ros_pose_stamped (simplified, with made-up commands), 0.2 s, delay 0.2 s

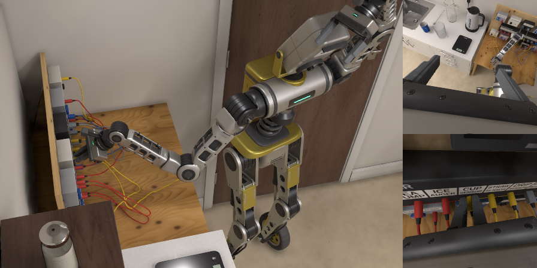R -219 -727 156, -41 -62 -67, -91 28 31, 12. L 273 -104 734, 4 -74 -67, -99 6 -12, 110. Base. Camera 1101 -1116 1646, -57 40 -71, 54 84 5
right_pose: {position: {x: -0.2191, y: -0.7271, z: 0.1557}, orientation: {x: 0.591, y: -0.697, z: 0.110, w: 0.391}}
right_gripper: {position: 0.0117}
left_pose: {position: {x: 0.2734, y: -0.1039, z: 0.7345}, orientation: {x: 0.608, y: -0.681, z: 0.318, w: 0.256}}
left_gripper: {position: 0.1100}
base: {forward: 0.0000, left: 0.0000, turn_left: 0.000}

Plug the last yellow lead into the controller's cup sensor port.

right_pose: {position: {x: -0.2184, y: -0.7258, z: 0.1570}, orientation: {x: 0.591, y: -0.697, z: 0.110, w: 0.391}}
right_gripper: {position: 0.0237}
left_pose: {position: {x: 0.2734, y: -0.1030, z: 0.7346}, orientation: {x: 0.608, y: -0.681, z: 0.318, w: 0.257}}
